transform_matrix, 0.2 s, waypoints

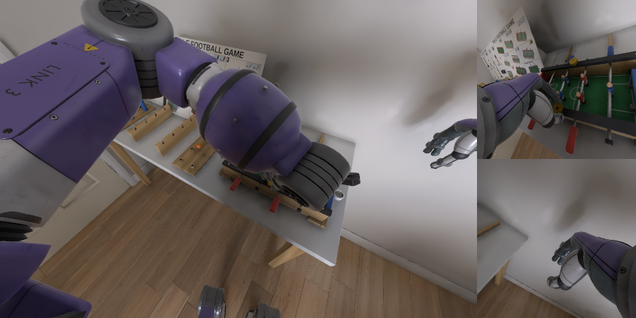R 541 -393 930, 0 0 -100, 96 -27 0, 34, tips 15 22 124, 23 72 126, 6 72 126, -10 40 66. L 413 -15 861, 0 0 -100, -90 -43 0, 17, tips 15 -31 124, 23 -64 125, 6 -63 124, -10 -41 64. Base. Head 14 52. Camera 179 18 1235, 60 15 -78, 25 -97 0
right matrix: 0.271 0.963 -0.003 0.541 0.963 -0.271 0.001 -0.393 0.000 -0.003 -1.000 0.930; gripper: 0.034; thumb: 0.015 0.022 0.124; index: 0.023 0.072 0.126; middle: 0.006 0.072 0.126; ring: -0.010 0.040 0.066
left matrix: 0.427 -0.904 -0.002 0.413 -0.904 -0.427 0.001 -0.015 -0.002 0.002 -1.000 0.861; gripper: 0.017; thumb: 0.015 -0.031 0.124; index: 0.023 -0.064 0.125; middle: 0.006 -0.063 0.124; ring: -0.010 -0.041 0.064
base: 0.000 0.000 0.000
head: 0.248 0.901

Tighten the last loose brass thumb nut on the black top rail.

right thumb: 0.015 0.023 0.124; index: 0.023 0.071 0.125; middle: 0.006 0.072 0.125
left matrix: -0.054 -0.999 -0.002 0.415 -0.999 0.054 0.001 -0.015 -0.001 0.002 -1.000 0.862; gripper: 0.001; thumb: 0.019 -0.063 0.109; index: 0.021 -0.046 0.118; middle: 0.005 -0.051 0.119; ring: -0.010 -0.041 0.061
